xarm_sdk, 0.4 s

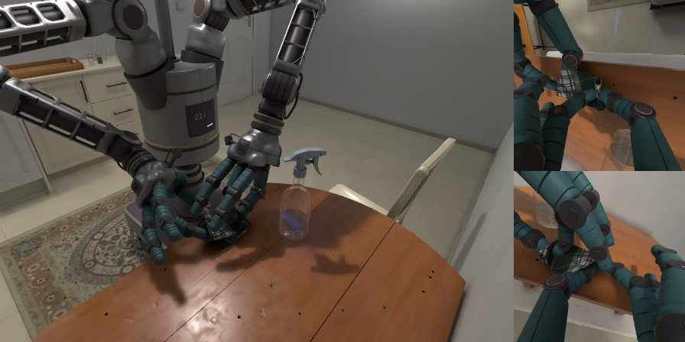R 652 -401 836, 94 3 -34, 16 -91 38, 0, tips 0 -15 233, 37 124 232, 0 12 236, -37 124 233. L 666 -285 829, 1 -46 -89, -2 89 -46, 0, tips 0 14 232, 37 -124 233, 0 -14 235, -37 -124 233. Camera 1115 -720 1354, -56 64 -53, 74 67 2
right.set_servo_cartesian([651.7, -401.3, 836.3, 132.3, -59.5, 53.6])
right.set_gripper_position(0)
right.move_thumb(0.0, -14.6, 232.8)
right.move_index(36.8, 123.9, 232.2)
right.move_middle(0.0, 12.1, 235.6)
right.move_ring(-36.8, 124.3, 232.5)
left.set_servo_cartesian([666.4, -285.0, 828.8, -152.9, 0.0, -178.9])
left.set_gripper_position(0)
left.move_thumb(0.0, 13.9, 232.1)
left.move_index(36.8, -123.9, 232.6)
left.move_middle(0.0, -14.0, 235.3)
left.move_ring(-36.8, -124.3, 232.5)

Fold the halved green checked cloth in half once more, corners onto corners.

right.set_servo_cartesian([651.7, -401.2, 836.3, 132.3, -59.5, 53.6])
right.move_thumb(0.0, 0.8, 226.0)
right.move_index(36.9, 123.7, 232.3)
right.move_middle(0.0, -10.3, 225.0)
right.move_ring(-36.9, 124.8, 232.0)
left.set_servo_cartesian([666.4, -283.9, 828.9, -152.8, -0.1, -178.9])
left.set_gripper_position(103)
left.move_thumb(0.0, 28.8, 231.2)
left.move_index(36.9, -161.3, 209.1)
left.move_middle(0.0, -25.9, 234.3)
left.move_ring(-36.9, -159.4, 210.6)
